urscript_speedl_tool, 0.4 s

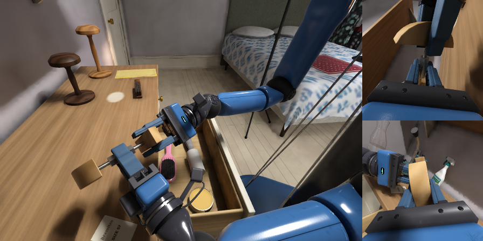R -79 268 263, -73 0 -68, -53 -63 56, 38. L -119 268 227, -67 -20 72, -13 98 14, 21. Camera 560, 1 61 79, 100 -1 0

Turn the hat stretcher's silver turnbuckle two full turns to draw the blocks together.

speedl(in_tool([-0.001, 0.001, 0.001, 0.01, -0.02, -1.98]), a=5) # right
rq_move(190) # right
speedl(in_tool([0.000, 0.001, 0.001, -0.69, 0.01, 0.01]), a=5) # left
rq_move(230) # left
